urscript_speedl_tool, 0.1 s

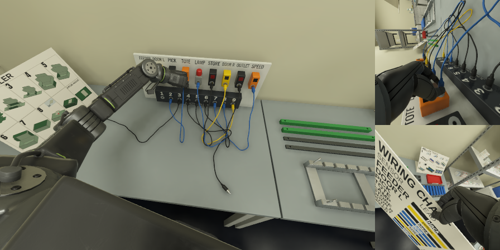R 761 130 -101, -16 98 -11, 77 19 60, 0, tips 12 33 104, 17 44 105, 3 43 104, -11 40 102, -23 41 91. L -18 504 595, 26 68 69, -93 0 36, 0, tips 15 -31 103, 14 -51 105, 5 -38 53, -9 -36 47, -18 -35 43. Base. Head 20 54. Camera 1533, 0 81 58, 100 0 0

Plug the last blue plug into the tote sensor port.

speedl(in_tool([0.000, 0.000, 0.000, 0.00, 0.00, 0.00]), a=5) # right
rq_move(255) # right
set_thumb([0.000, 0.000, 0.000]) # right
set_index([0.000, 0.000, 0.000]) # right
set_middle([0.000, 0.000, 0.000]) # right
set_ring([0.000, 0.000, 0.000]) # right
set_little([0.000, 0.000, 0.000]) # right
speedl(in_tool([-0.004, 0.001, -0.007, 0.08, -0.01, -0.02]), a=5) # left
rq_move(255) # left
set_thumb([0.000, 0.000, 0.000]) # left
set_index([0.000, 0.000, 0.000]) # left
set_middle([0.000, 0.000, 0.000]) # left
set_ring([0.000, 0.000, 0.000]) # left
set_little([0.000, 0.000, 0.000]) # left
set_base([0.000, 0.000, 0.00])
set_head([0.00, 0.00])
